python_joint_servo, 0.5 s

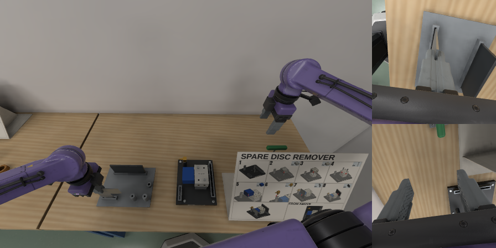R joints 168 83 18 113 -44 -113 -13, 423 -413 261, 1 1 -100, -97 25 -1, 68. L joints 107 67 56 128 -71 -86 -20, 387 244 118, 0 0 -100, 97 -26 0, 2. Torso joints 843. Base. Camera 126 -19 705, 63 -16 -76, -24 -97 0
right.servo_j([2.937, 1.445, 0.319, 1.976, -0.759, -1.971, -0.225])
right.gripper.move(0.068)
left.servo_j([1.875, 1.174, 0.981, 2.240, -1.233, -1.497, -0.353])
left.gripper.move(0.002)
torso.move(0.843)
base.move(0.000, 0.000, 0.000)

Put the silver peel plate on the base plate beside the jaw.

right.servo_j([2.936, 1.445, 0.320, 1.975, -0.760, -1.970, -0.227])
left.servo_j([1.988, 1.144, 1.001, 2.278, -1.093, -1.576, -0.186])
left.gripper.move(0.000)
